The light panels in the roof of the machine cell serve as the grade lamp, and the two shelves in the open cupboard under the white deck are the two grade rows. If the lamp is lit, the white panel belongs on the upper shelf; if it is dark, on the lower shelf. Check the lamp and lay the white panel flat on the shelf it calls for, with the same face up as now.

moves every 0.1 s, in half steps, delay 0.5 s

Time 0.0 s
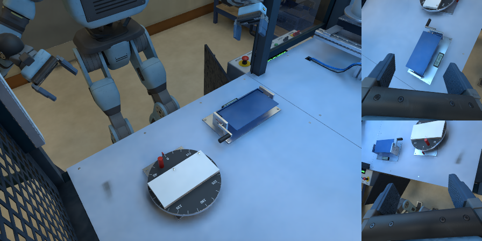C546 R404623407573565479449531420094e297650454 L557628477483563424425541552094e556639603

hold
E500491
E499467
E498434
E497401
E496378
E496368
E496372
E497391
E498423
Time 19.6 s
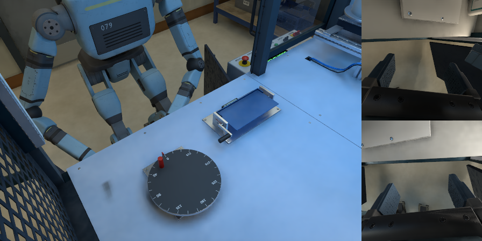C546 R410782411540591490428524435094e311706463 L456782443470577443424445466094e508711554

hold
hold
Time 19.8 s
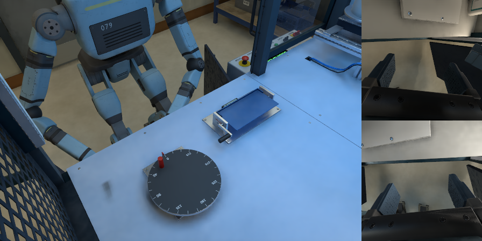C546 R410782411540591490428524435094e311706463 L456782443470577443424445466094e508711554

done
